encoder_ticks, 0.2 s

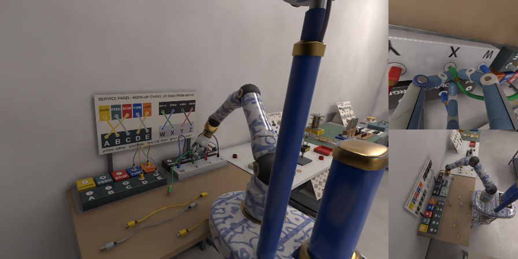R joints 30 45 15 87 19 48 -104, 597 -85 85, 16 38 -91, 28 87 41, 16, tips 0 -11 145, 16 9 145, -16 8 145. Torso joints 577. Base. Camera -284 596 611, 76 -58 -30, -59 -81 6
2389,2565,2216,3041,2262,2598,865,16,0,-11,145,16,9,145,-16,8,145,577,0,0,2048

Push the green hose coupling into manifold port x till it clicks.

2309,2558,2161,2999,2196,2644,952,24,0,-18,146,18,11,146,-17,10,146,577,0,0,2048
